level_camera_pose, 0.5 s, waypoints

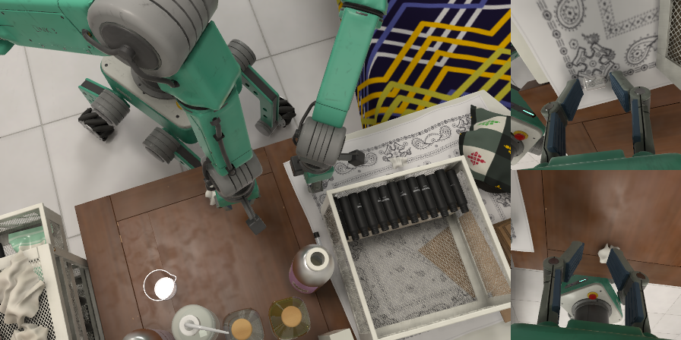R -50 996 254, 0 100 0, -97 0 -26, 31. L 99 1088 329, 0 100 0, 25 0 -97, 36. Base. Camera 1630, -2 95 30, 100 2 0
R487749314500600500403500474031 L525772332500600500525500403036 B500500500

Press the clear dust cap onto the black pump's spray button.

L525767332500600500525500403035 B500500499
